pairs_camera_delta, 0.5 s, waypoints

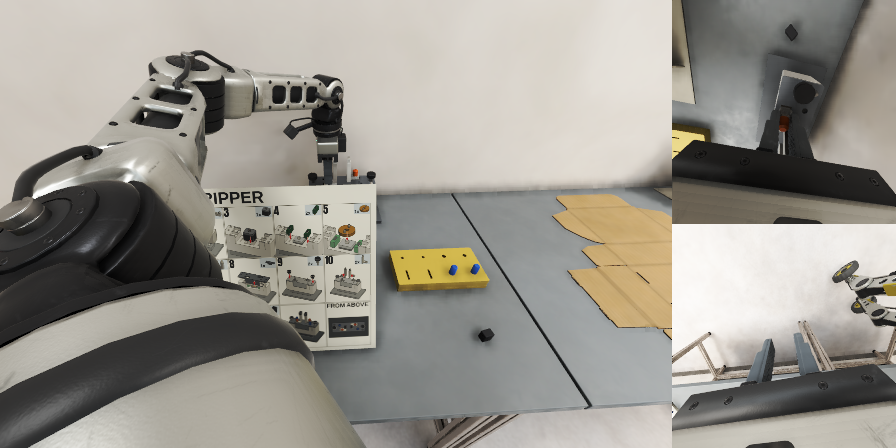R 590 309 60, 0 75 66, -99 10 -12, 28. L -21 -123 703, 0 75 66, -5 -66 75, 13. Base. Head 52 41. Camera 503, 0 -75 -66

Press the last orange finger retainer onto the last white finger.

R: position x=+0 y=+0 z=+0 | L: position x=-3 y=+1 z=+1 rotation rx=+0.0 ry=-0.1 rz=+0.1 grip=-2 | base forward=+0 left=+0 turn_left=+0.0 | head pan=-0.1 tilt=+0.0
